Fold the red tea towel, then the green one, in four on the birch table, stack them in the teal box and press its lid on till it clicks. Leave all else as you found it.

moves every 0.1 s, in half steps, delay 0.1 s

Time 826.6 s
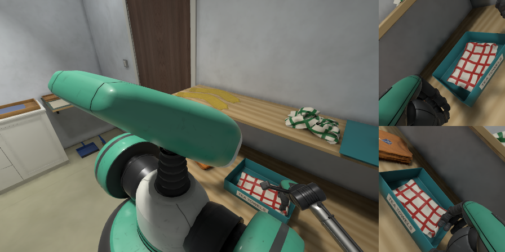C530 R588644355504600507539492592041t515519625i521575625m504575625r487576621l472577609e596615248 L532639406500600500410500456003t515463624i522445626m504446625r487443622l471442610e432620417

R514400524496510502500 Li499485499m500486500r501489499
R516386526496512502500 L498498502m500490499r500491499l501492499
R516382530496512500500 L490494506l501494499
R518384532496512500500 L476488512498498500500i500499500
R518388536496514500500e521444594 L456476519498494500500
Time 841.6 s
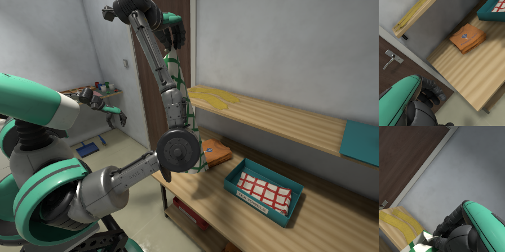C530 R485515410522582553531443576000t515538625i522550626m504549626r488547621l472549609e494561329 L396621460501600500416500446040t515481625i521426625m504425625r487425622l472423609e291577434

hold
hold
hold
hold
hold
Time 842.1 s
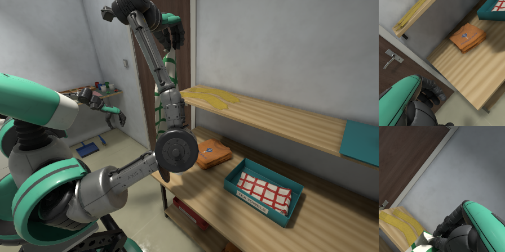C530 R485515410522582553531443576000t515538625i522550626m504549626r488547621l472549609e493561329 L396621460500600500416500446040t515481625i521426625m504425625r487425622l472423609e291577434

hold
hold
hold
hold
R494498506 L504506504496502498500t500501500i500498500m500499501r500499500l500499500
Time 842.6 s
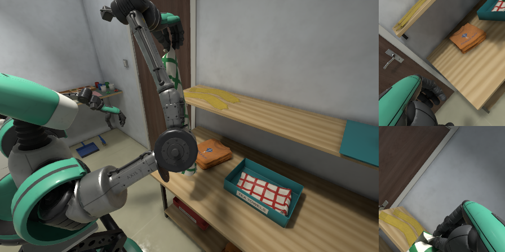C530 R485515410522582553531443576000t515538625i522550626m504549626r488547621l472549609e493561329 L396621460500600500416500446040t515481625i521426625m504425625r487425622l472423609e291577434

R486498514 L510516510492504496500t500507500i500493500m500493501r500493500l500495500
R476500528 L518528516486506492500t500513500i500487500m500488500r500488500l500488500
R468500538 L526538524482508490500t500515500i500485500m500485500r500485500l500486499
R461500548 L534550532476510488500
R455500553 L540558535472512486500l500496499
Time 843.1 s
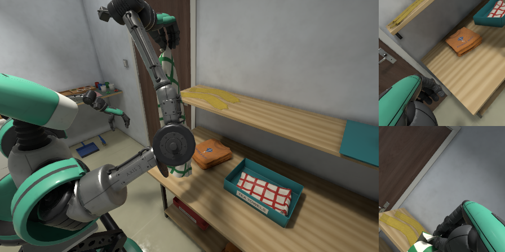C530 R479515416522582553531443576000t515538625i522550626m504549626r488547621l472549609e490559335 L401628463506599488413499451068t514494625i521411626m504412626r487411622l472409609e295585440

R453500553 L540560535470512484500
R455498549 L540558533470510484500
R463498540 L540554525472510484500
R474498528 L540548517470508484500
R486500516 L538542508470506486500
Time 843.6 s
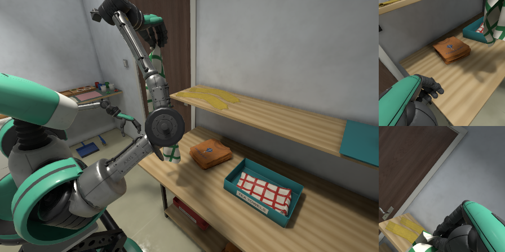C530 R468515429522582553531443576000t515538625i522550626m504549626r488547621l472549609e484555344 L412643470517590459408499461074t514498625i521409626m504409626r487408622l472407608e306605448

R494500506 L536538502468504488500
L536536498468502488500
L536536496468502488500
L532532496472502488500
R500498500 L526526496476502490500
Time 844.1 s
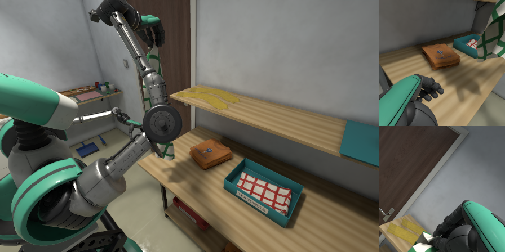C530 R467515431522582553531443576000t515538625i522550626m504549626r488547621l472549609e484555345 L423653470524571434406499465074t514498625i521409626m504409626r487408622l472407608e317621450

L518520498482502494500
L512512498490500496500
L506504498496500498500
hold
L500500500
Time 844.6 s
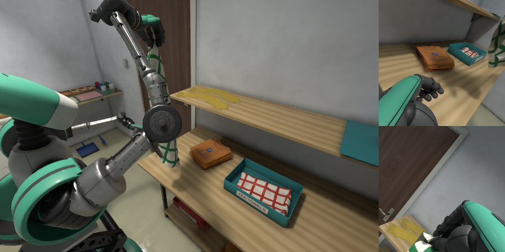C530 R467515431522582553531443576000t515538625i522550626m504549626r488547621l472549609e484555345 L426657469526562426406500466074t514498625i521409626m504409626r487408622l472407608e322625449

hold
hold
hold
hold
hold
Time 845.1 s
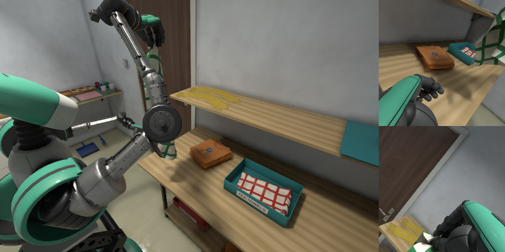C530 R467515431522582553531443576000t515538625i522550626m504549626r488547621l472549609e484555345 L426657469526562426406500466074t514498625i521409626m504409626r487408622l472407608e322625450

hold
hold
hold
hold
hold
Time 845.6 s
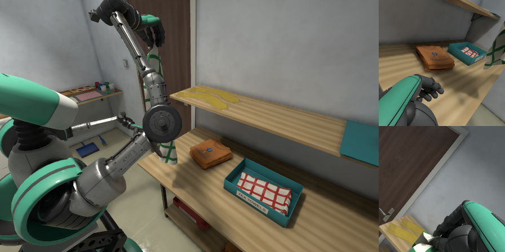C530 R467515431522582553531443576000t515538625i522550626m504549626r488547621l472549609e484555345 L426657469526562426406500466074t514498625i521409626m504409626r487408622l472407608e322625450

hold
hold
hold
hold
hold
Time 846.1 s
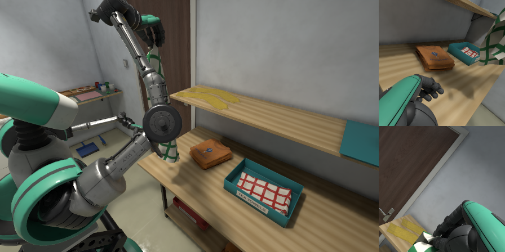C530 R467515431522582553531443576000t515538625i522550626m504549626r488547621l472549609e484555345 L426657469526562426406500466074t514498625i521409626m504409626r487408622l472407608e322625450

hold
hold
hold
hold
hold
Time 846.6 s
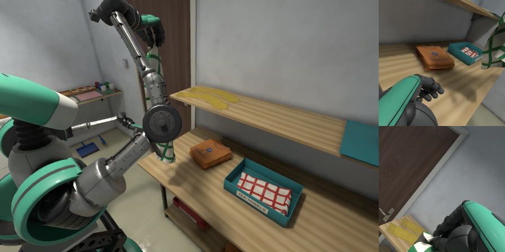C530 R467515431522582553531443576000t515538625i522550626m504549626r488547621l472549609e484555345 L426657469526562426406500466074t514498625i521409626m504409626r487408622l472407608e322625450

hold
hold
hold
hold
hold
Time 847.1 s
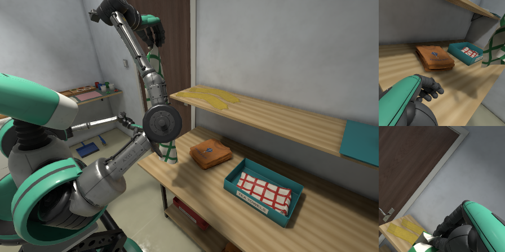C530 R467515431522582553531443576000t515538625i522550626m504549626r488547621l472549609e484555345 L426657469526562426406500466074t514498625i521409626m504409626r487408622l472407608e322625450

hold
hold
hold
hold
hold
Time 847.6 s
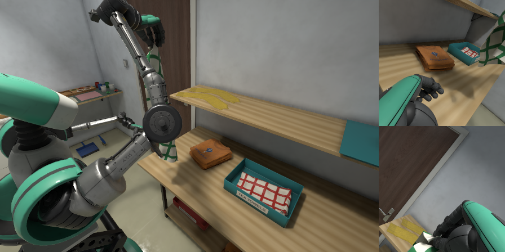C530 R467515431522582553531443576000t515538625i522550626m504549626r488547621l472549609e484555345 L426657469526562426406500466074t514498625i521409626m504409626r487408622l472407608e322625450

hold
hold
hold
hold
hold
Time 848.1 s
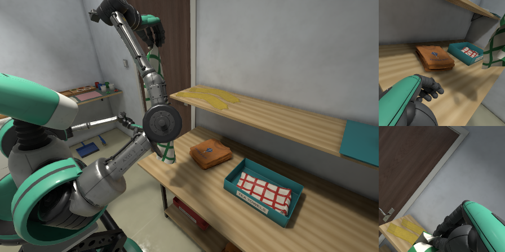C530 R467515431522582553531443576000t515538625i522550626m504549626r488547621l472549609e484555345 L426657469526562426406500466074t514498625i521409626m504409626r487408622l472407608e322625450

hold
hold
hold
hold
hold
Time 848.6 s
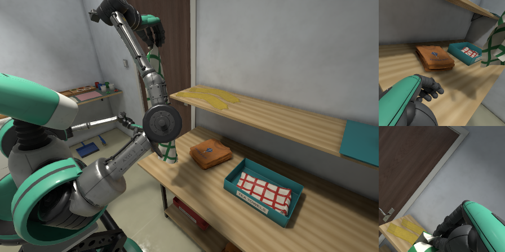C530 R467515431522582553531443576000t515538625i522550626m504549626r488547621l472549609e484555345 L426657469526562426406500466074t514498625i521409626m504409626r487408622l472407608e322625450

hold
hold
hold
hold
hold
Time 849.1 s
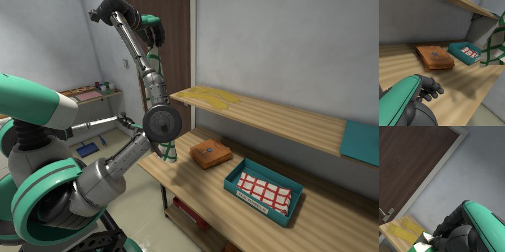C530 R467515431522582553531443576000t515538625i522550626m504549626r488547621l472549609e484555345 L426657469526562426406500466074t514498625i521409626m504409626r487408622l472407608e322625450

hold
hold
hold
hold
hold
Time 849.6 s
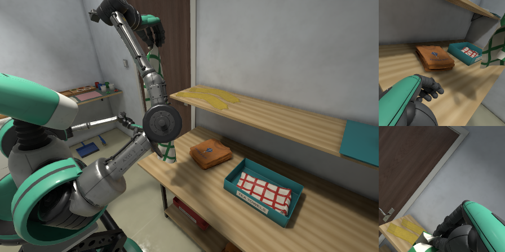C530 R467515431522582553531443576000t515538625i522550626m504549626r488547621l472549609e484555345 L426657469526562426406500466074t514498625i521409626m504409626r487408622l472407608e322625450

hold
hold
hold
hold
hold
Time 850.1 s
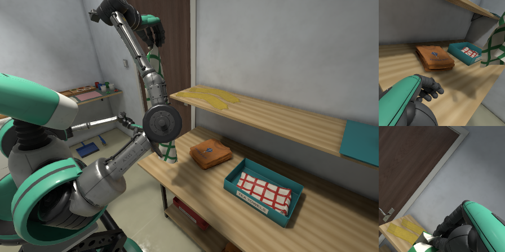C530 R467515431522582553531443576000t515538625i522550626m504549626r488547621l472549609e484555345 L426657469526562426406500466074t514498625i521409626m504409626r487408622l472407608e322625450

hold
hold
hold
hold
hold
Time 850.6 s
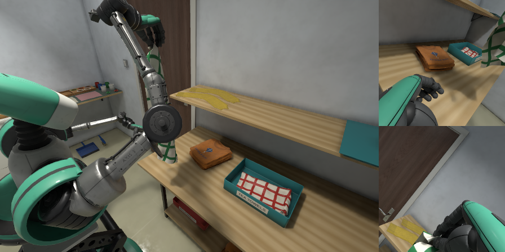C530 R467515431522582553531443576000t515538625i522550626m504549626r488547621l472549609e484555345 L426657469526562426406500466074t514498625i521409626m504409626r487408622l472407608e322625450

hold
hold
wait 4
R496498498500498500500 L506500498498500498500t501498500i500503500m500503500r500503500l500503501
R492498496500496500500 L512500494t501497500i500504500m500504500r500504500
R486500496500492500500 L522502490496502498500
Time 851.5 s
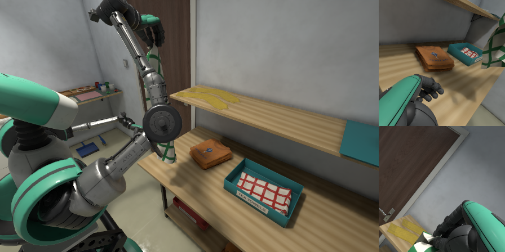C530 R466515431521582553530443576000t515538625i522550626m504549626r488547621l472549609e484555345 L428657469527561425406500466070t515496625i521411625m504411626r487410622l472410609e323626449

R482500494500490500500 L530504488494502498500t500498500m500501500
R476498492500490500500 L538506484490502498500t500492500i500504500m500502499
R472496490500488500500e500498496 L544506483490500498500t500501500i499500500m500501500
R468498490500486500500e502500496 L546504483490500496500t500496500i500503500m500502500
R470498490500486500500e502500498 L546504483490502496500t500503500i500498500m500499500
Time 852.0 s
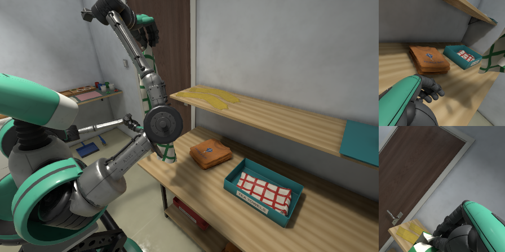C530 R459515429516582555522443579000t515538625i522550626m504549626r488547621l472549609e484555345 L438658464527554420405500468064t515493625i521414626m504413625r487412622l472410609e332631450

R470496492500486500500 L546506483490502496500
R472498492500486500500 L546506483490502498500
R470498492500486500500 L546508481490500498500
R470498492500486502500 L546506481492500496500
R470498490500486500500 L544506481492502496500e540508499
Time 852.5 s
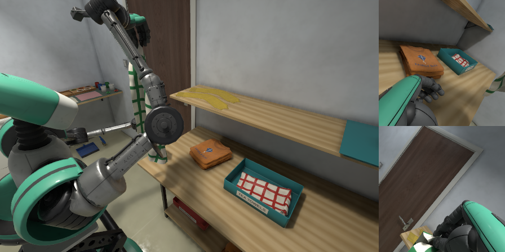C530 R451514427508582557512443581000t515538625i522550626m504549626r488547621l472549609e484556345 L451659459527545415405500470066t515494625i521413626m504412625r487412622l472410609e343635448

R470496490500488500500 L544504483490502496500
R474496492500488500500 L540504485490500498500
R478498494500490500500 L534504486492500498500
R484500496500492500500 L524504492496500498500
R490498496 L516502494498500498500
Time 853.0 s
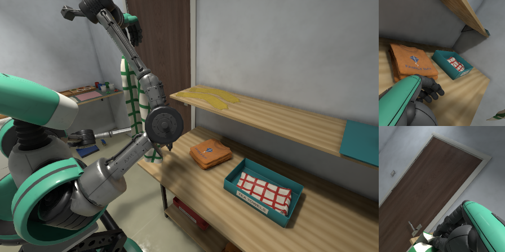C530 R445514425503582558504442582000t515538625i522550626m504549626r488547621l472549609e484556347 L461660455527538411404500471066t515494625i521413626m504412625r487412622l472410609e353637447

R496498498
hold
hold
hold
hold
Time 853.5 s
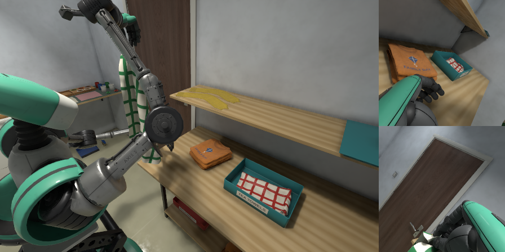C530 R444514425502582558503442582000t515538625i522550626m504549626r488547621l472549609e484556347 L461660455527538411404500471066t515494625i521413626m504412625r487412622l472410609e354637447

hold
hold
hold
hold
hold
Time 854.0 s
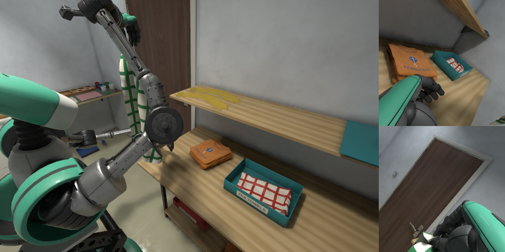C530 R444514425502582558503442582000t515538625i522550626m504549626r488547621l472549609e484556347 L461660455527538411404500471066t515494625i521413626m504412625r487412622l472410609e354637447

hold
hold
hold
hold
hold
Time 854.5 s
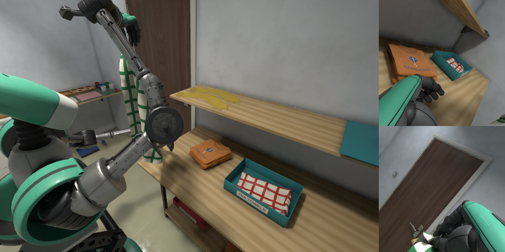C530 R444514425502582558503442582000t515538625i522550626m504549626r488547621l472549609e484556347 L461660455527538411404500471066t515494625i521413626m504412625r487412622l472410609e354637447

hold
hold
hold
hold
hold
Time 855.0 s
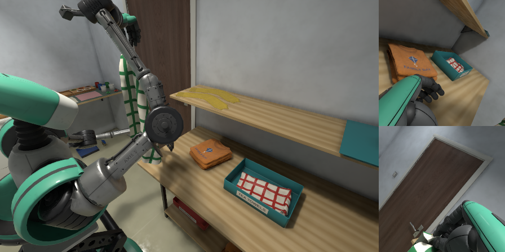C530 R444514425502582558503442582000t515538625i522550626m504549626r488547621l472549609e484556347 L461660455527538411404500471066t515494625i521413626m504412625r487412622l472410609e354637447

hold
hold
hold
hold
hold
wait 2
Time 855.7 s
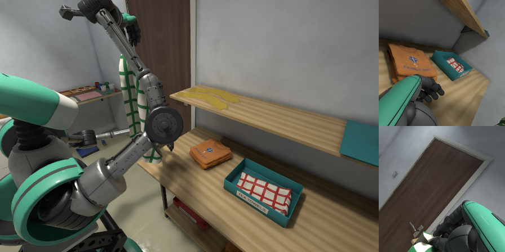C530 R444514425502582558503442582000t515538625i522550626m504549626r488547621l472549609e484556347 L461660455527538411404500471066t515494625i521413626m504412625r487412622l472410609e354637447

hold
hold
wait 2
L496498490496498500500i500501500m500502500r500502500l500502500
L492496478490496498500t500497500i500505500m500505500r500505500l500506500
L486496464484494494500
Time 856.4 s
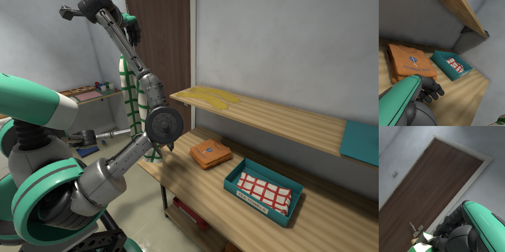C530 R444514425502582558503442582000t515538625i522550626m504549626r488547621l472549609e484556347 L461660453528536411405500470066t515494625i521413626m504413625r487413622l472412609e352638446

L483494448480492492500i500504500m500505500r500505500l500505500
L483494436476490492500t500497500i500505500m500505500r500505500l500506500
L487492430476490492500t500497500i500505500m500505500r500505500l500506500
L497492432482492494500t500497500i500505500m500505500r500505500l500505500e464520474
L505492436488496496500t500497500i500505500m500505500r500505500l500506500e478514482
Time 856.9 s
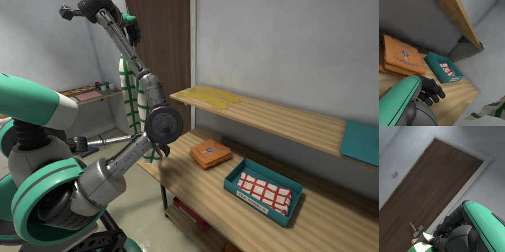C530 R444514425502582558503442582000t515538625i522550626m504549626r488547621l472549609e484556347 L458658438537517409407500462053t515489625i521421626m504421625r487421622l472422609e340646439

R500500500 L515492442t500496500i500505500m500505500r500505500l500506500e494510488
L519494446498500498500t500495500i500506500m500505500r500505500l500506500e502510492
L519494456t500495500i500506500m500505500r500505500l500505500
L514496466t500495500i500506500m500505500r500505500l500505500
L510496476t500495500i500506500m500505500r500505500l500505500
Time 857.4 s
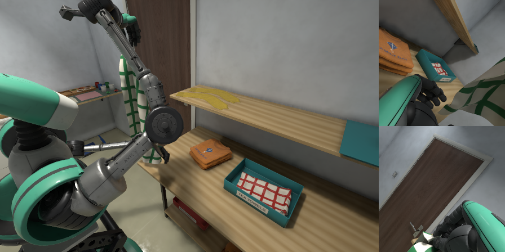C530 R444514425502582557503442582000t515538625i522550626m504549626r488547621l472549609e484556347 L462656424538512408408500461038t515483625i521430626m504429625r488429622l472430609e339648437

L504498486t500494500i500506500m500505500r500505500l500505500
L502498494t500494500i500506500m500505500r500505500l501505500
Lt500494500i500506500m500505500r500505500l501505500
Lt500494500i500506500m500505500r500505500l500505500
Lt500493500i500506500m500505500r500505500l500505500
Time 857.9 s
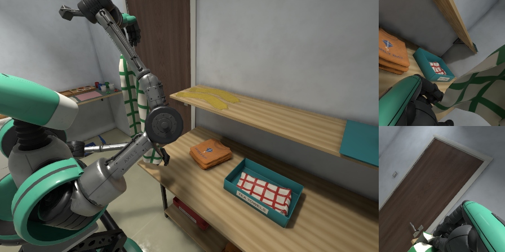C530 R444514425502582558503442582000t515538625i522550626m504549626r488547621l472549609e484556347 L463656422538512409408500461022t515475625i521439626m504437625r488437622l473438609e340648436

Lt500493500i500506500m500505500r500505500l500505500
Lt500493500i500506500m500505500r500505500l500505500
Lt500493500i500506500m500505500r500505500l500505500
Lt500493500m500505500r500506500
Lt499493499i500504499m500505500r500506500l500503500
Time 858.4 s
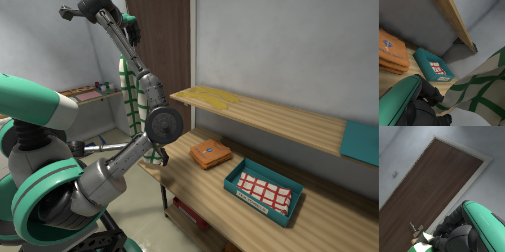C530 R444514425502582558503442582000t515538625i522550626m504549626r488547621l472549609e484556347 L463656422538512409408500461003t516464625i521448626m504445625r487444622l472446609e340648436

Lt499493500i500505499m500505500r500506500l500505500
Lt500493500m500506500r500506500
Lt500493500
Lt501492498i499504499m500502499
Lt502482494i499508497m501505498
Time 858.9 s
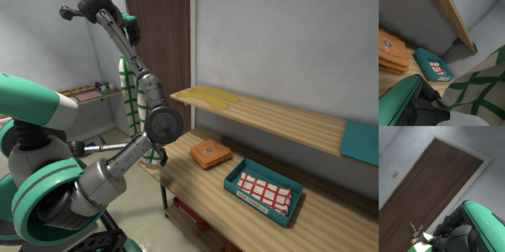C530 R444514425502582558503442582000t515538625i522550626m504549626r488547621l472549609e484556347 L463656422538512409408500461000t514459626i521451625m504452626r487453622l472451609e340648436

Lt503474490i498512495m501507496
Lt504473489i498515494m501509496
hold
hold
hold
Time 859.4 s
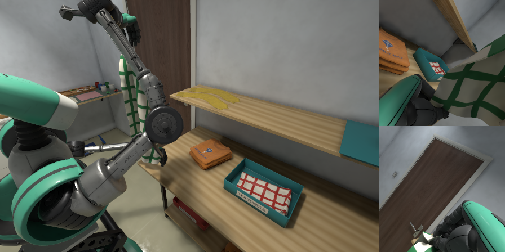C530 R444514425502582558503442582000t515538625i522550626m504549626r488547621l472549609e484556347 L463656422538512409408500461000t513455625i523452625m503452626r487453622l472451609e340648436

Li497513494
hold
hold
hold
hold
hold
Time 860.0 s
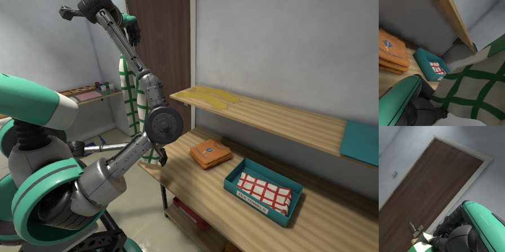C530 R444514425502582558503442582000t515538625i522550626m504549626r488547621l472549609e484556347 L463656422538512409408500461000t511455625i519451625m503451627r487453622l472451609e340648436

hold
hold
hold
hold
hold
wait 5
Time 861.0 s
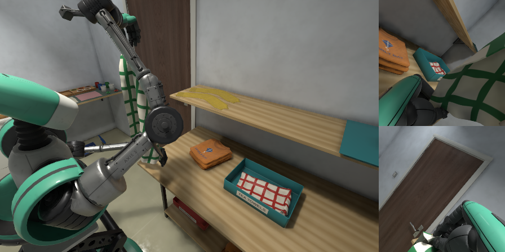C530 R444514425502582558503442582000t515538625i522550626m504549626r488547621l472549609e484556347 L463656422538512409408500461000t511455624i519451625m503451627r487453622l472451609e340648436

hold
hold
hold
hold
hold
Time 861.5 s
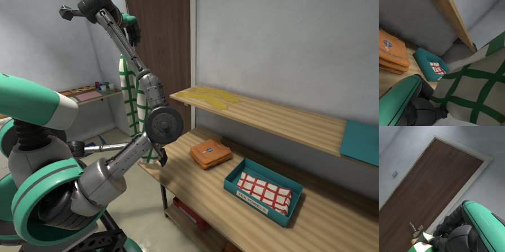C530 R444514425502582558503442582000t515538625i522550626m504549626r488547621l472549609e484556347 L463656422538512409408500461000t511455624i519451625m503451627r487453622l472451609e340648436

hold
hold
hold
hold
hold
hold
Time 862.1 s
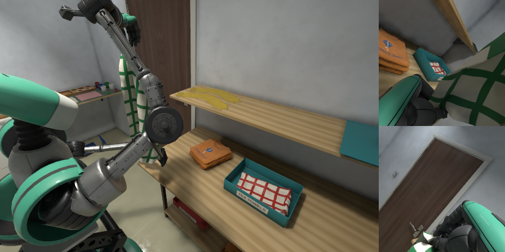C530 R444514425502582558503442582000t515538625i522550626m504549626r488547621l472549609e484556347 L463656422538512409408500461000t511455624i519451625m502451627r487453622l472451609e340648436

hold
hold
hold
hold
hold
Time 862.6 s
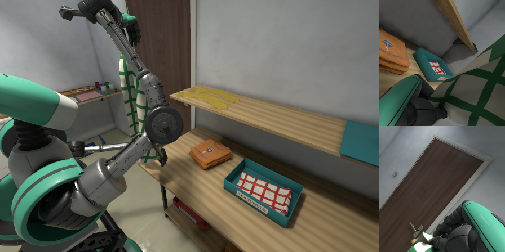C530 R444514425502582558503442582000t515538625i522550626m504549626r488547621l472549609e484556347 L463656422538512409408500461000t511454624i519451625m502451627r487453622l472451609e340648436

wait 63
Lt506478490i500513494m502508495r500499500l500499500
Lt505491496i501504498m501500497r500493500l499495500
Lt504510500i501489501m500488500r499485500l499485501
Lt505514500i501485501m501489499r500483500l499483501
Lt504515501m500490500r501490500l501488500
Lt501512501i500490500m501492500r501493500l501494499
